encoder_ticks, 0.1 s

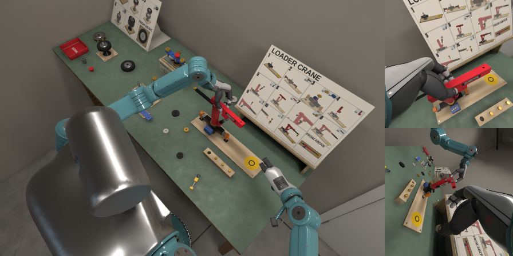R joints 53 69 -52 106 118 -36 -70, 506 -229 195, 45 30 -84, 19 89 42, 60, tips 15 9 124, 24 84 125, 6 84 125. L joints 68 17 -37 87 48 -95 50, 573 75 243, -19 -36 -91, -98 3 19, 15, tips 16 -31 124, 24 -61 126, 6 -61 125. Torso joints 349. Base. Camera 78 -275 1043, 35 39 -85, 74 -68 0
2646,2827,1455,3257,3391,1633,1248,60,15,9,124,24,84,125,6,84,125,2821,2238,1623,3037,2596,967,2620,15,16,-31,124,24,-61,126,6,-61,125,349,0,0,2048

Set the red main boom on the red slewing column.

2646,2828,1456,3257,3392,1633,1247,60,15,8,124,24,84,125,6,84,125,2834,2229,1617,3002,2587,967,2618,0,17,-43,121,23,-55,123,6,-55,123,349,0,0,2048
